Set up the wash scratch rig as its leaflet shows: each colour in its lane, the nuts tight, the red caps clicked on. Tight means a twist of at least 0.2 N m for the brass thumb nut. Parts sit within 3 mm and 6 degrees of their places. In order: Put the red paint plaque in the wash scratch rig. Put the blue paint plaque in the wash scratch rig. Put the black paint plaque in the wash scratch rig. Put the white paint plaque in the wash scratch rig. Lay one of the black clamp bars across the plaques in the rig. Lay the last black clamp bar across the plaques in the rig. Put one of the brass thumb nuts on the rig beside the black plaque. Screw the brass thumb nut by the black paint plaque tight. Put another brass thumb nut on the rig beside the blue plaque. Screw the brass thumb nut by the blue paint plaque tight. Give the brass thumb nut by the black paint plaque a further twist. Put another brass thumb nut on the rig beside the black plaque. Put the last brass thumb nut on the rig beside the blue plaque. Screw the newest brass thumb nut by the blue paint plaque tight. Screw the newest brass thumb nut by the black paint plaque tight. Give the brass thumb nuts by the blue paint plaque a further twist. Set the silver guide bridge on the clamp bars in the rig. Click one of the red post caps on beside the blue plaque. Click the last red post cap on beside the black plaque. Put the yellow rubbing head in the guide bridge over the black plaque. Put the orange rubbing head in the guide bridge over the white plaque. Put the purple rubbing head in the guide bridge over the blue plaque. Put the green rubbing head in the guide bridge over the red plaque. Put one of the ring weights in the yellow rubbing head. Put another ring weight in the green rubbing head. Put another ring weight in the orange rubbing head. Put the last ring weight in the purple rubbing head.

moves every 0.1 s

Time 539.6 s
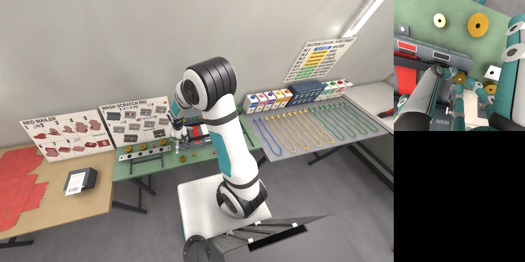C555 R474692367500600500408500538024t500481647i612463629m512517647r488516647l387464629e509548317 E486554

Rt500522485i494502505m487482487r512483487l506502505
Rt500524484i494502505m486481486r514481486l506502505
Rt500524484i494502505l506502505
R501499499500498500500i494502505l506502505
R501499499500491500500i494502504l506502505
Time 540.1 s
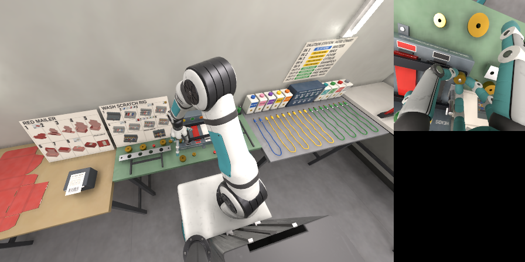C555 R474692367500600500407500537021t500483645i605466636m512516646r489515646l395466636e509548316 E486554

R501500499500484500500i494502504m486482486r514482486l506502504
R501500499500481500500i494502504l506502504
R501500499500480500500i493502504m487481487r516483486l505502503
R501500500500480500500t500521487i493502504m490482489r516486488l506502504
R501500500500482501500t500522486i493502504m490481488r517485487
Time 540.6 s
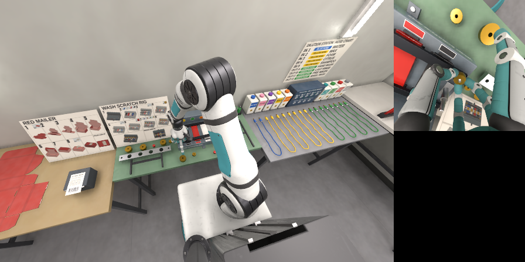C555 R474692367500600500400500504021t500483645i595469642m510517646r487513646l403469642e509548317 E486554

R501500499500488501500t500523485i494502503m489480487r518485486l504501502
Rl501500500
R501500499
Rl502500501
R501500499500498500500
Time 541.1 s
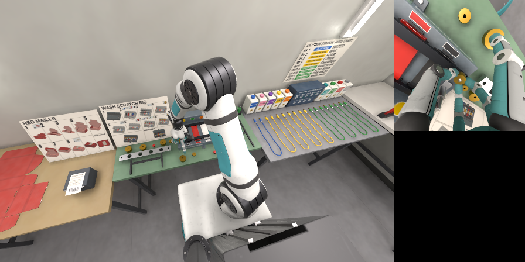C555 R474692367500600500400500494021t500483645i589471645m510516646r488514646l407470643e509548317 E486554

R501500499500487500500
R501500499500475500500
R501500499500469500500
R501499499500467500500
R501499499500467500500m489480486r518485486
